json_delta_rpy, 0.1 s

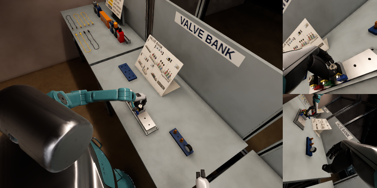R 481 -260 172, 50 19 -85, 45 78 44, 30, tips 15 24 125, 24 69 125, 6 69 125. L 459 270 108, 0 -1 -100, -97 -23 0, 21, tips 15 -28 124, 24 -64 125, 6 -64 125. Base. Camera 182 -229 977, 30 53 -79, 87 -49 0

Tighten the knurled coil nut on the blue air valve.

{"left": {"position": {"x": -0.4, "y": -0.5, "z": -0.6}, "rotation": {"roll": 0.0, "pitch": 0.3, "yaw": -11.4}, "grip": 0.03, "thumb": {"thumb_x": 0.1, "thumb_y": -1.7, "thumb_z": -1.0}, "middle": {"middle_x": 0.0, "middle_y": 0.7, "middle_z": -1.0}}}
